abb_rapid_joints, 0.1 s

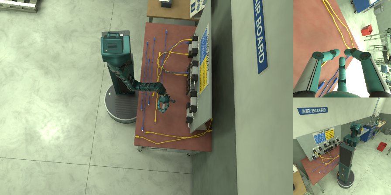R joints -67 12 118 -13 -91 118, 366 336 168, 73 -13 -67, 17 -91 37, 16, tips 0 -16 153, 14 8 152, -15 8 153. Torso joints 718. Base. Camera 845 101 2122, -30 5 -95, 9 100 3
MoveAbsJ [-67.0,12.2,118.1,-13.0,-90.8,117.6], vmax, fine, tool0;
g_MoveTo 16.2;
Set_thumb [0.0,-16.3,152.6];
Set_index [13.9,8.0,152.2];
Set_middle [-14.6,8.4,152.8];
Set_torso [718.5];
Set_base [0.0,0.0,0.0];

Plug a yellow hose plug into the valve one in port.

MoveAbsJ [-66.8,12.2,118.0,-12.8,-90.7,117.5], vmax, fine, tool0;
g_MoveTo 16.9;
Set_thumb [0.0,-17.0,152.7];
Set_index [14.2,8.2,152.3];
Set_middle [-14.2,7.9,152.8];
Set_base [-58.0,-0.6,1.3];
